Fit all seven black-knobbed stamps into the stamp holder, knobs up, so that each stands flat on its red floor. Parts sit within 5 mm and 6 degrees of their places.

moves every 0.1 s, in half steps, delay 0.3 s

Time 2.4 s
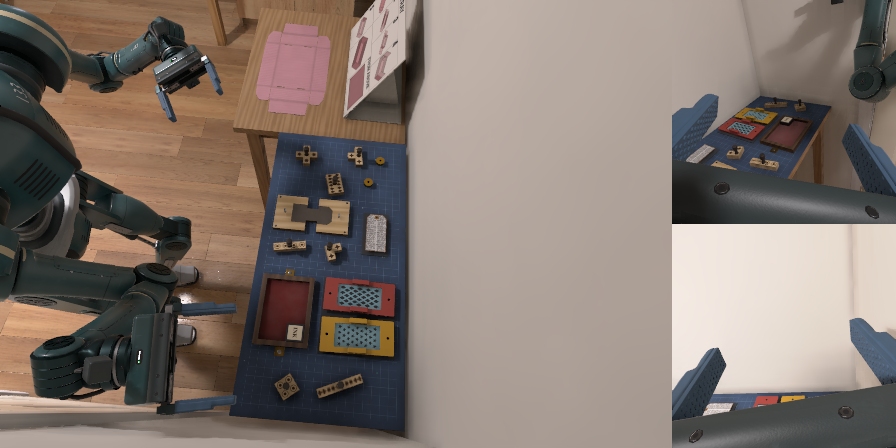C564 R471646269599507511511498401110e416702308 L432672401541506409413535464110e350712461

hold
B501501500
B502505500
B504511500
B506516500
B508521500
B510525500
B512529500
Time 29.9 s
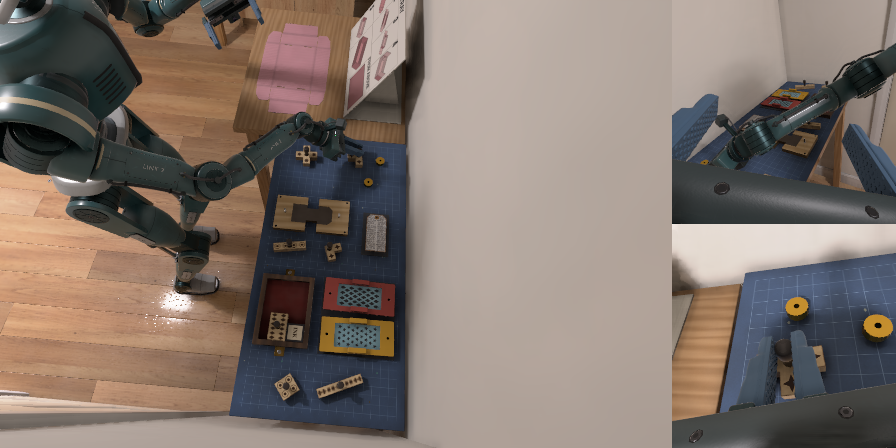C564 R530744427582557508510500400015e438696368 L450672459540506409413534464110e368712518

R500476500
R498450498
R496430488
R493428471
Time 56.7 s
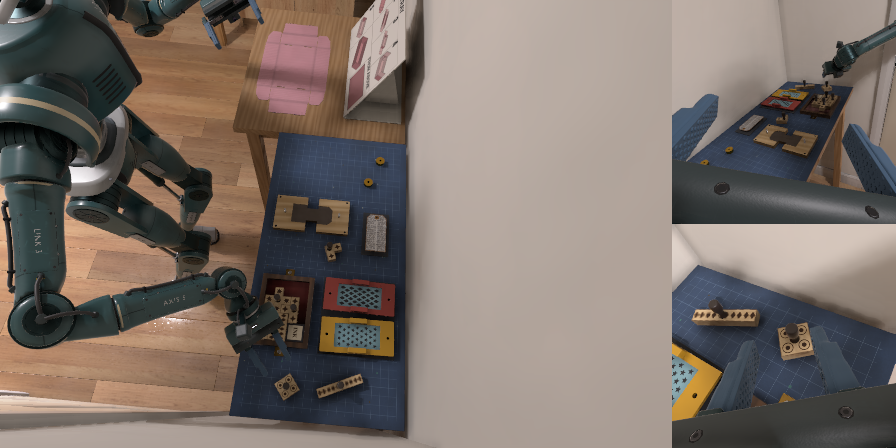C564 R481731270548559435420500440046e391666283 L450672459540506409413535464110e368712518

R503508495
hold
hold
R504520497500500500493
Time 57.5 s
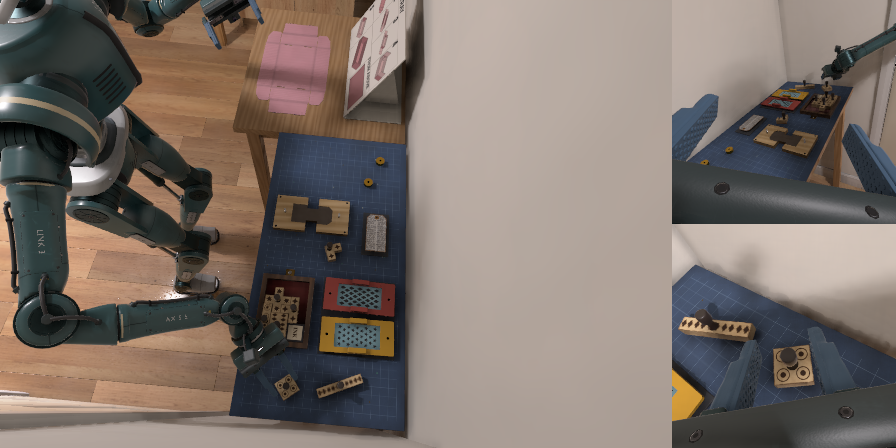C564 R484739264550559437422500437034e392671285 L450672459540506409413535464110e368712518

hold
hold
R500498500500500500479
hold
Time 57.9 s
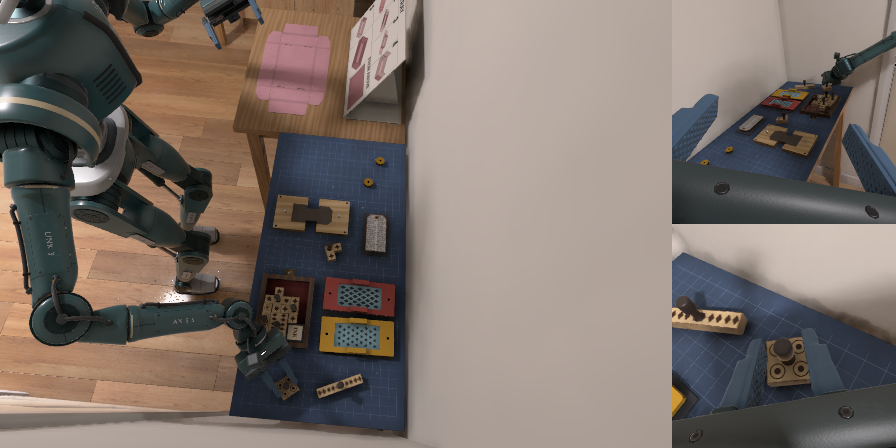C564 R484745264550559437422500437032e393675286 L450672459540506409413535464110e368712518

R500500500
hold
R500500500500500500494
hold
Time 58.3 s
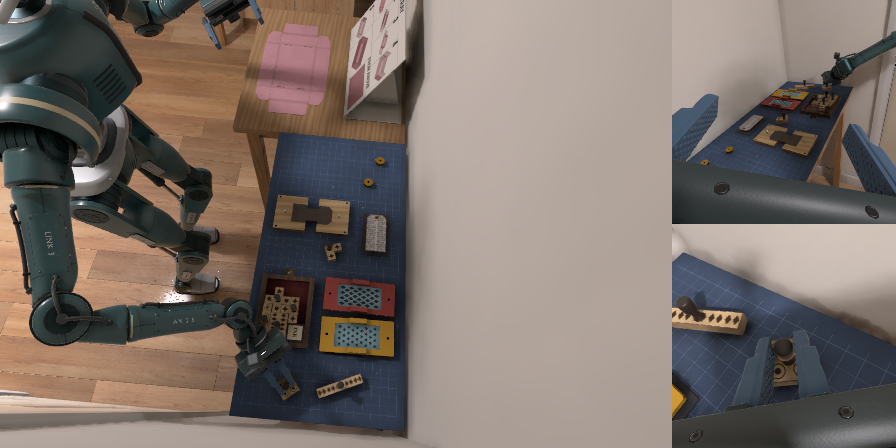C564 R484744264550559437422499437015e393675286 L450672459540506409413534464110e368712518

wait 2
R500476498
R500452498
R500428500
R499420508500496500500
R502422528502486500500
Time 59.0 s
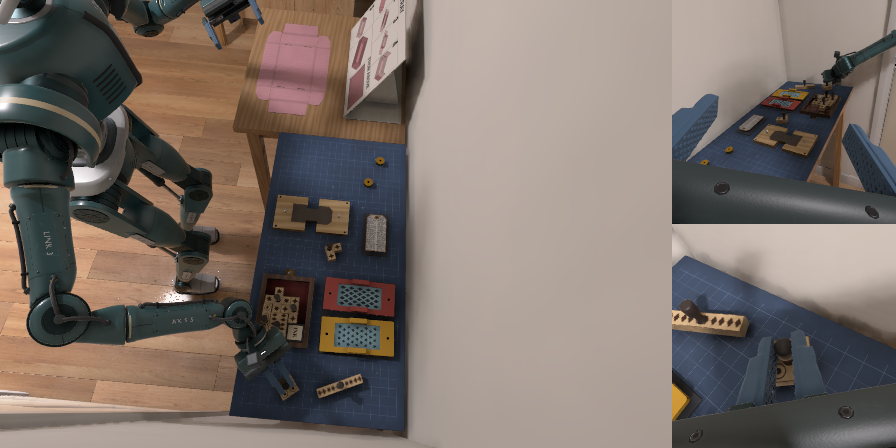C564 R484739264550559437422500437015e392671285 L450672458540506409413534464110e368712518

R504436552500476500500
R505462572500470500500
R505482582500466500500
R503494587500462500500
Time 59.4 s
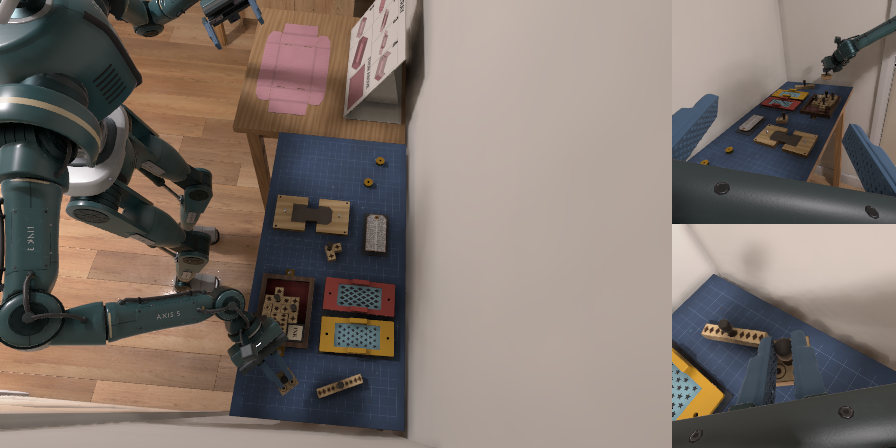C564 R484724269556559442428500430015e389658282 L450672459540506409413535464110e368712518

R503496587500462500500
R501496585500462500500
R499498585500462500500
R499502585500464500500
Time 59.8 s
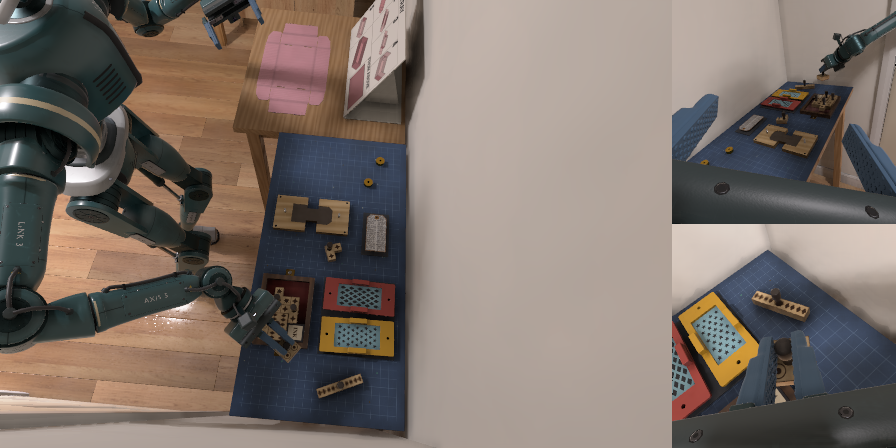C564 R485721287569559458449500414015e388653281 L450672459540506409413534464110e368712518

R501504587500462500500
R505508586502462500500
R507512584502464500500
R504524578500466500500
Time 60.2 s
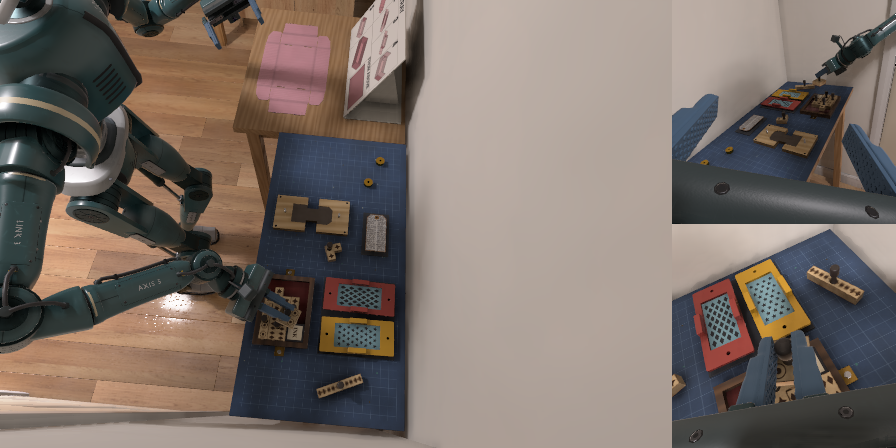C564 R484721305578559478474499403015e388652281 L450672459540506409413534464110e368712518

R502536568500472500500
R500550538500482500500
R498556512
R496550501
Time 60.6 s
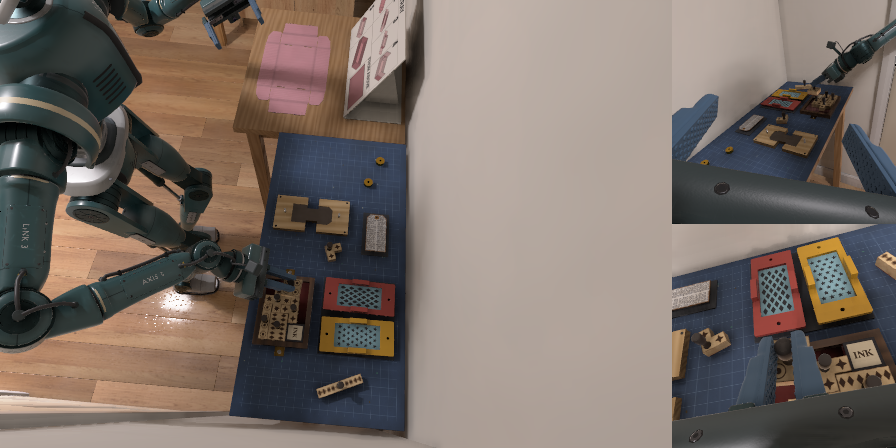C564 R485726321581559498498499400015e389659282 L450672459540506409413534464110e368712518

R496542501
R500522500
R500508500
hold
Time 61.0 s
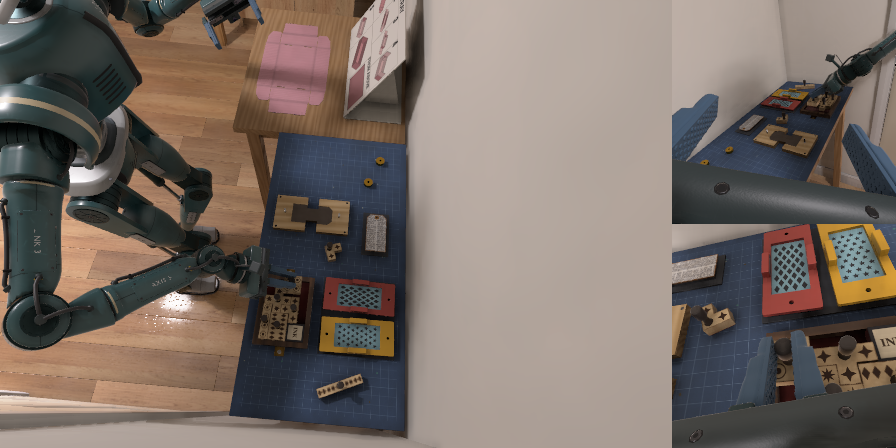C564 R485737322581559501501499400015e389667283 L450672459540506409413534464110e368712518

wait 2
R500502500
R502504498498500500500
R499510496
R495512497
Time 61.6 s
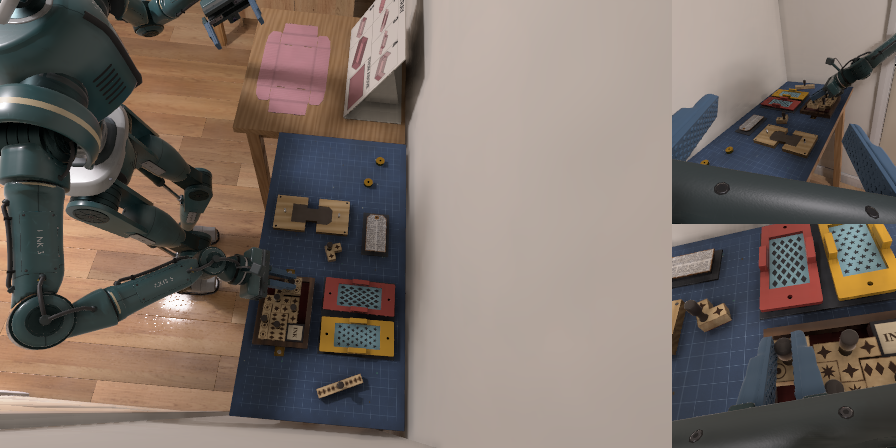C564 R485738322581559501501499400015e389668283 L450672459540506409413534464110e368712518

R494512499
R498510500
R500510502
R500510502
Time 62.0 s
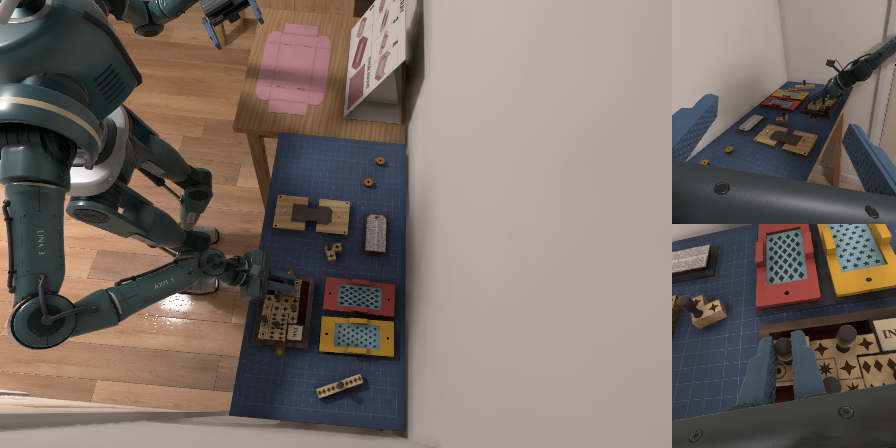C564 R484740322581559500501499400015e389669284 L450672459540506409413534464110e368712518

R500510500
R500512500
hold
hold
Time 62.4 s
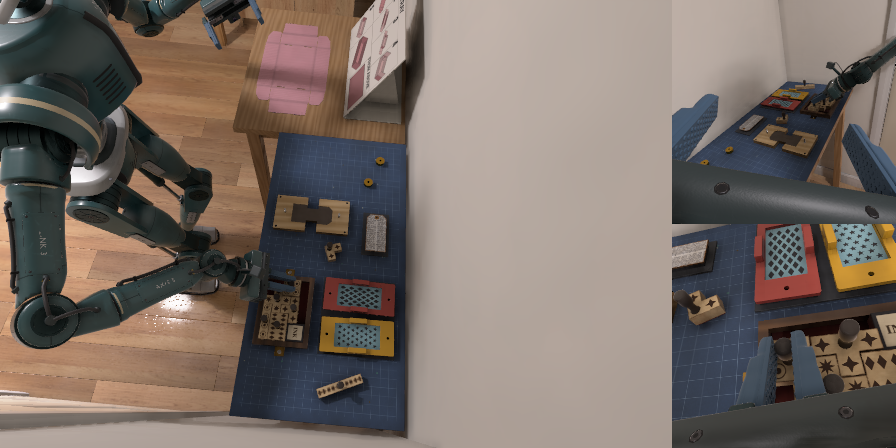C564 R484742322581559500501499400015e389671284 L450672459540506409413534464110e368712518

hold
R500502500500500502514
R500502500500500502506
R500502500
hold
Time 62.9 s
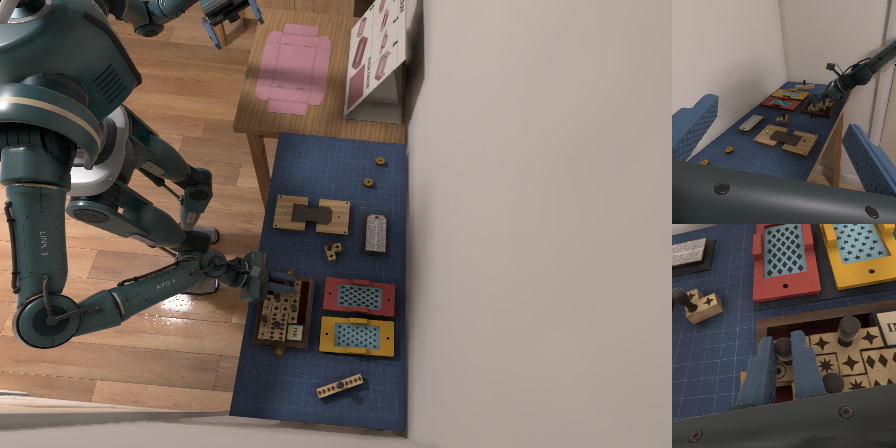C564 R484743322581559500501499400015e389672284 L450672459540506409413535464110e368712518

hold
hold
R498478502
R499454504
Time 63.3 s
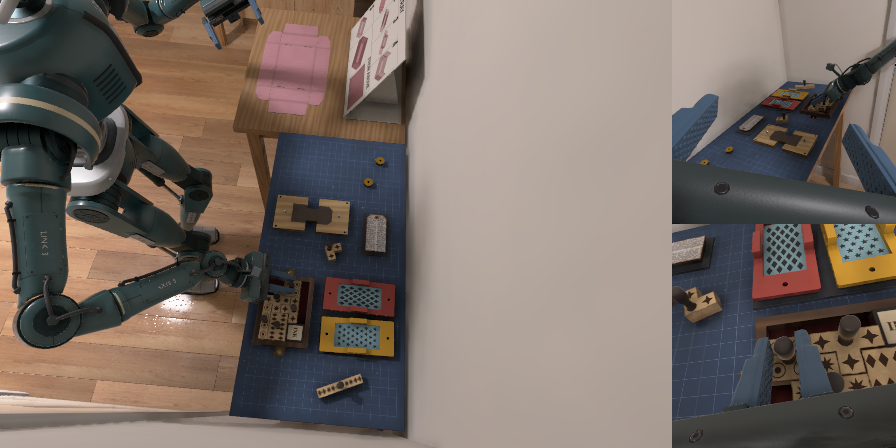C564 R484743322580560500501499400021e389672284 L450672459540506409413534464110e368712518

R504440514
R514442526500502500513
R532458548502504500500
R547478568502504502519
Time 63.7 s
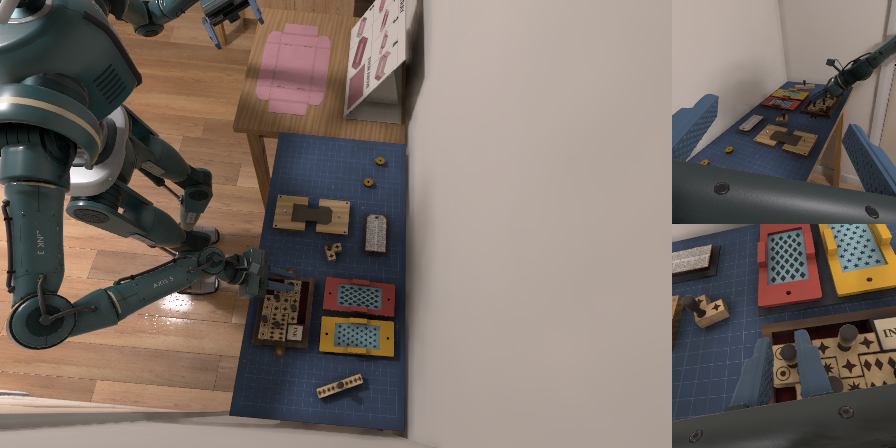C564 R484736323580560500501499400021e389667283 L450672459540506409413535464110e368712518

R553496581502504502500
R555504583500504502500
R550516575500504502500
R548522561500504500500
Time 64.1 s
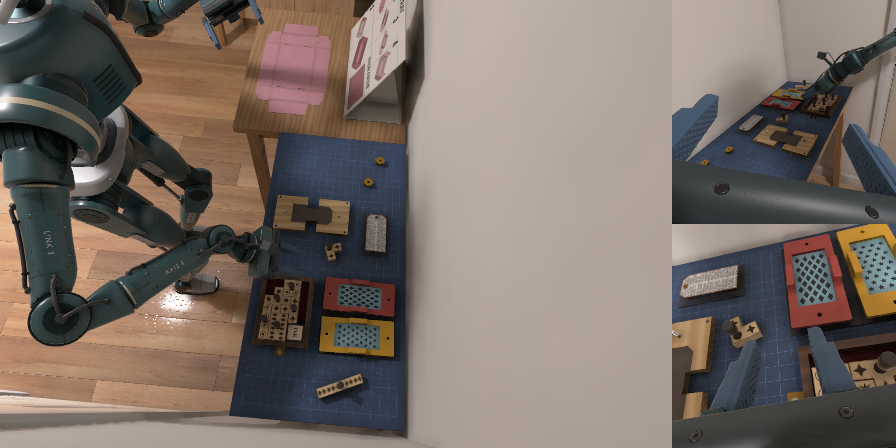C564 R493730336580560499498500400046e396678288 L450672458540506409413534464110e368712518

R538526539
R529524520
R515514506500500500500
R504506501
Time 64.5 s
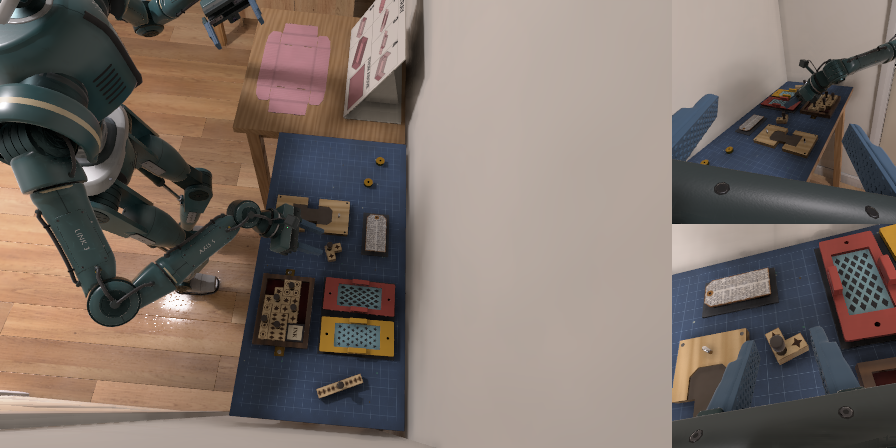C564 R503734349579561496496500400046e407692300 L450672459540506409413534464110e368712518

hold
hold
R510516500500500500493
R520532499500500500486
R518540499
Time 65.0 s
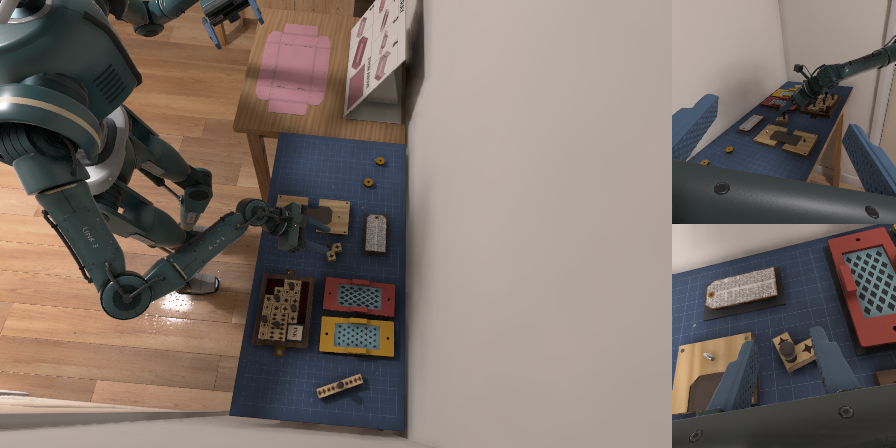C564 R505736350579561496496500400046e408693302 L450672459540506409413535464110e368712518

R510534500
R502520502
R500506500
hold
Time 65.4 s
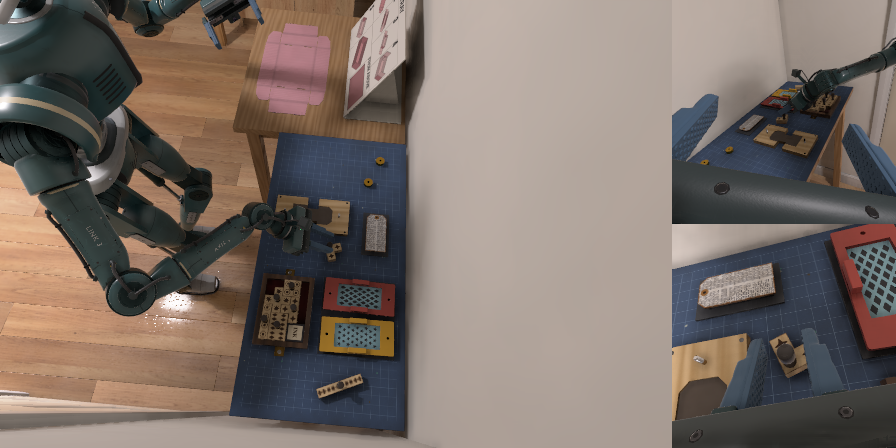C564 R508742350579561496496500400032e409696305 L450672459540506409413534464110e368712518

R500500500500500500479
R500500500
hold
hold
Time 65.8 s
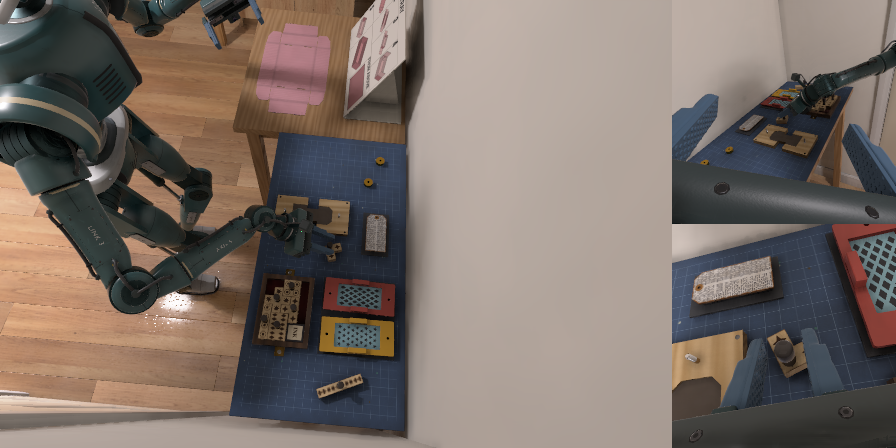C564 R508744350579561496496500400030e409696305 L450672459540506409413534464110e368712518

hold
hold
R500500500500500500495
hold
hold
R500500500500500500504
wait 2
R502476500
R500448500
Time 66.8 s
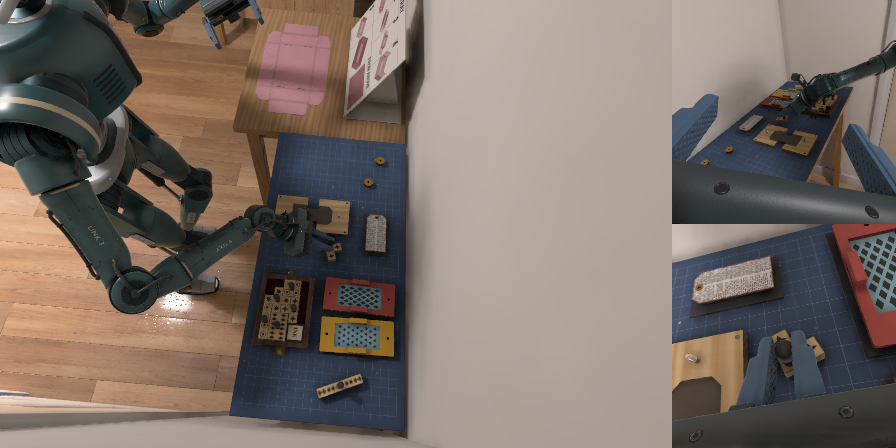C564 R508744350579561496496500400015e409696305 L450672459540506409413534464110e368712518

R493426493500504500500
R477424483500506500500
R450440467500512500500
R426466453500518500500
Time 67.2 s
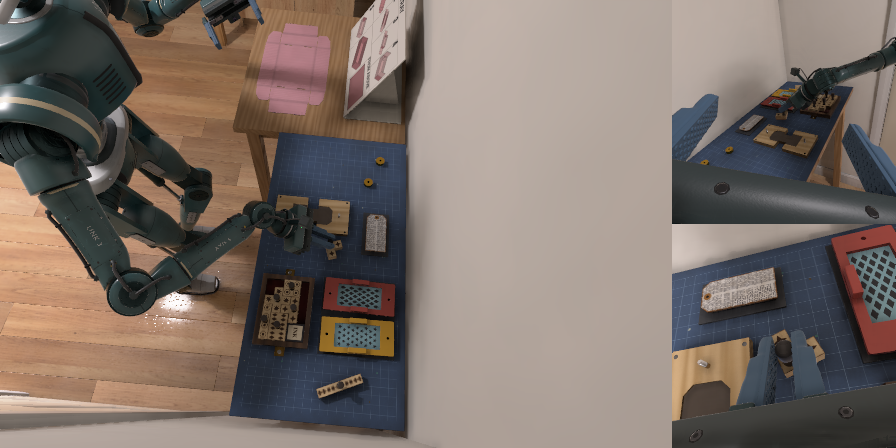C564 R508735350579561496495500400015e410693303 L450672459540506409413534464110e368712518

R410486443500522500500
R408498441500522500500
R403504438500524500500
R404508440498524500500
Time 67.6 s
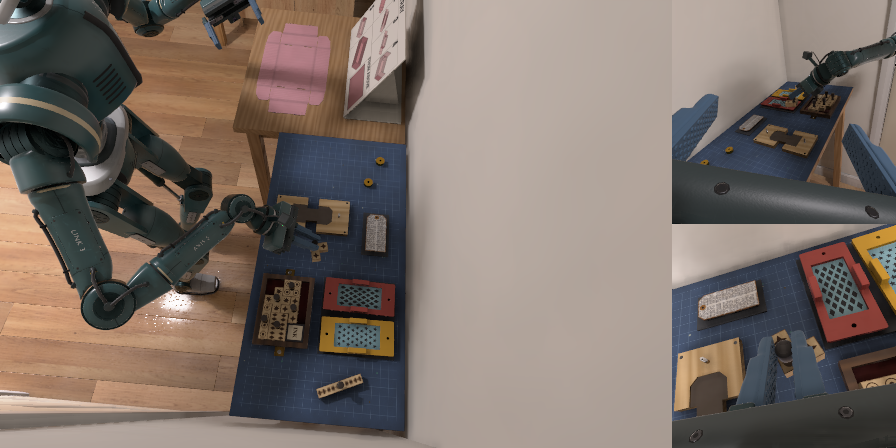C564 R494726341578561487483500401015e402685293 L450672459540506409413535464110e368712518

R417522448498520500500
R437540459500516500500
R464548477500510500500
R486542490
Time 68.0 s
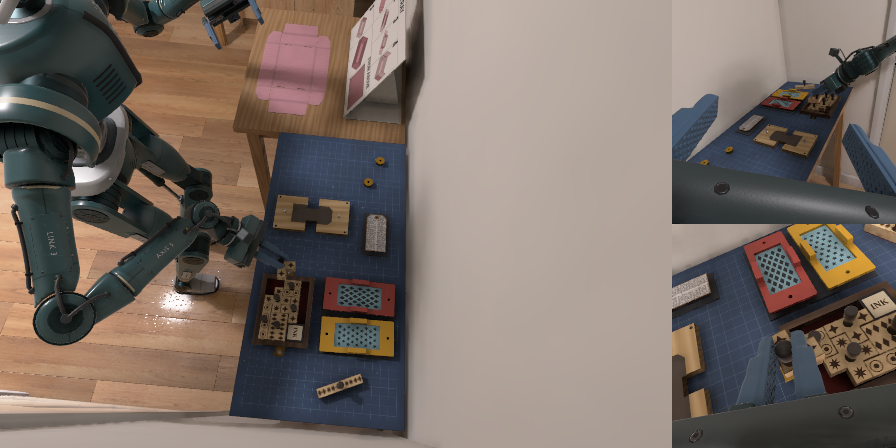C564 R474728329575561474468500405015e391674285 L450672459540506409413535464110e368712518

R498526498
hold
hold
hold
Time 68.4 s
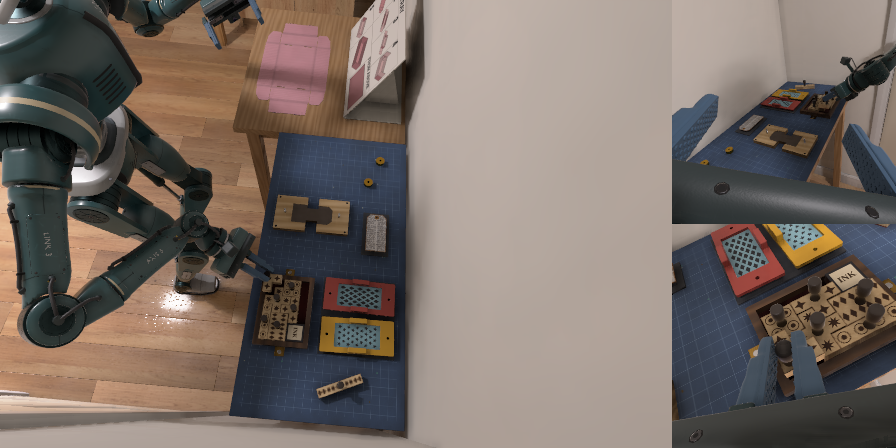C564 R470736326574561471464500407015e389675286 L450672459540506409413534464110e368712518

R502502500
R506506497
R506506497
R504506499
R502506500
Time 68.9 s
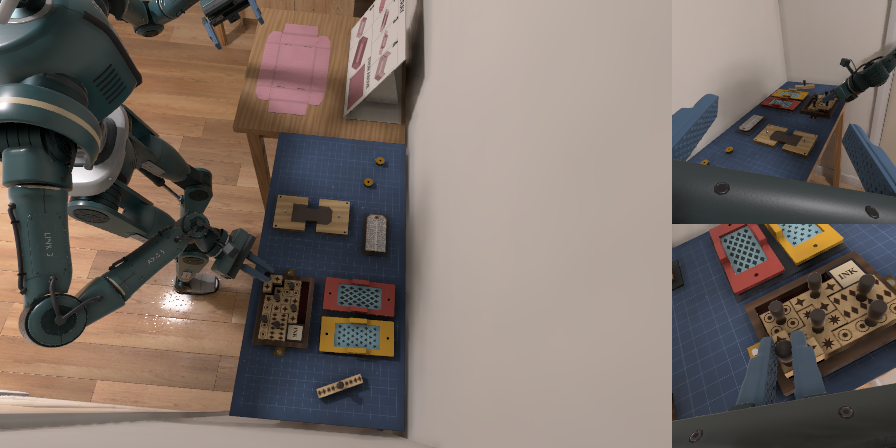C564 R470737326574561471464500407015e389676286 L450672459540506409413534464110e368712518

R502508500
R504510497
R505510495
R503510495
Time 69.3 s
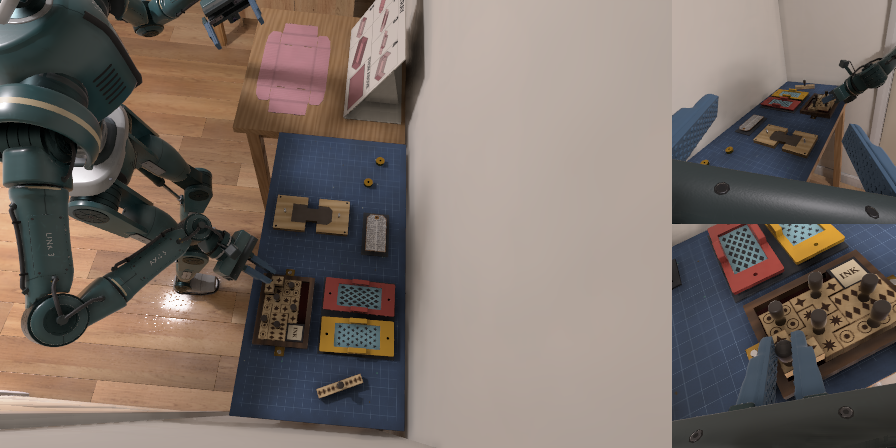C564 R471738326574561471464500407015e389677286 L450672459540506409413534464110e368712518

R500510498
R498512500
R498514502
R498514502
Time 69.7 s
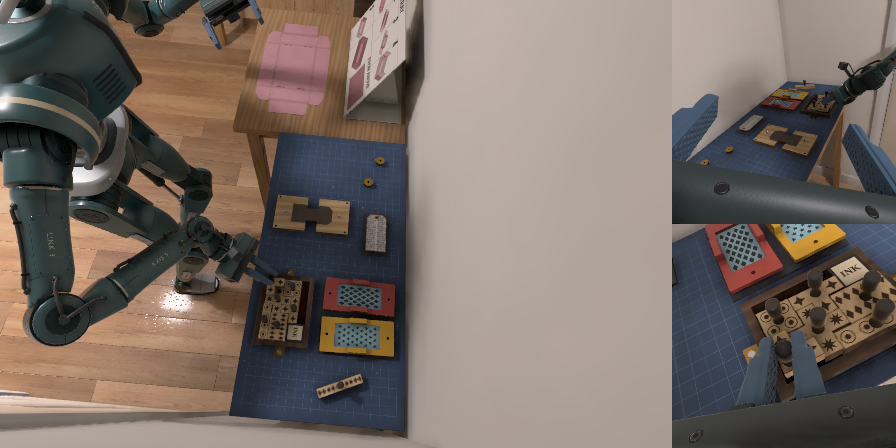C564 R472740325574561471464500407015e389678287 L450672459540506409413534464110e368712518

R498512500
hold
hold
hold
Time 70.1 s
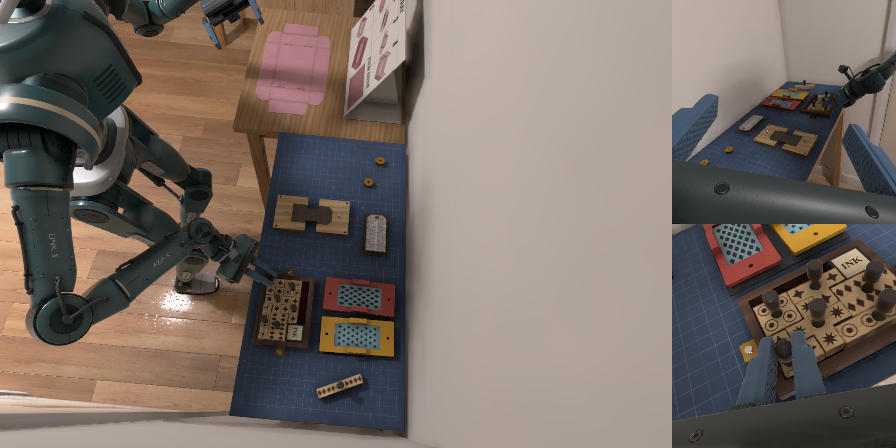C564 R471742326575560471464500407015e389679287 L450672459540506409413535464110e368712518

R498506500500500502515
R498506500500500502506
hold
hold
hold
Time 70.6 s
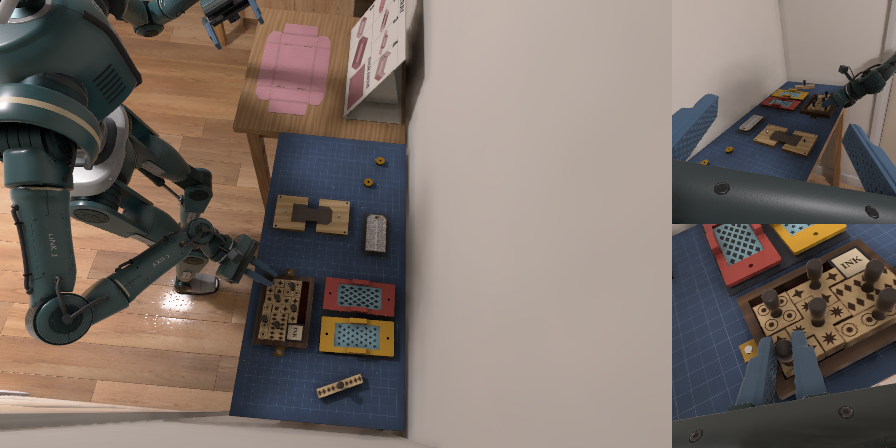C564 R471743326574561471464500407025e389680287 L450672459540506409413534464110e368712518

hold
hold
hold
hold
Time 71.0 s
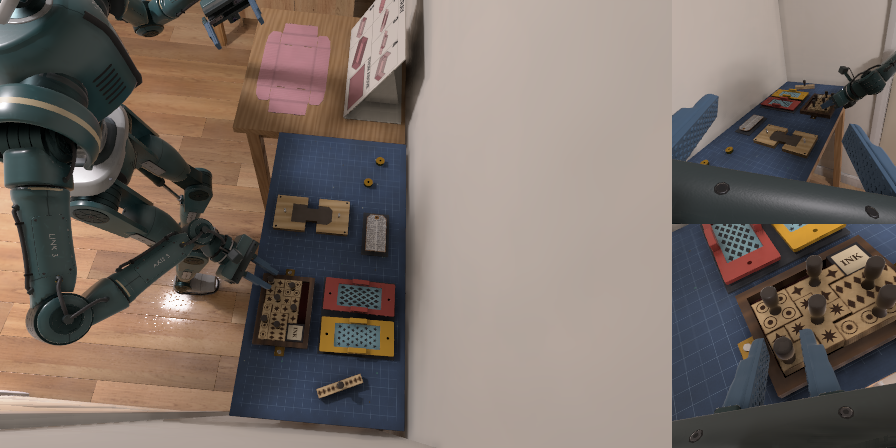C564 R471743326574561471464500407021e389680287 L450672459540506409413534464110e368712518

hold
R498476500
R498452498500502500500
R506440485500506502500
R517444467500510502513
R538456442501516504500
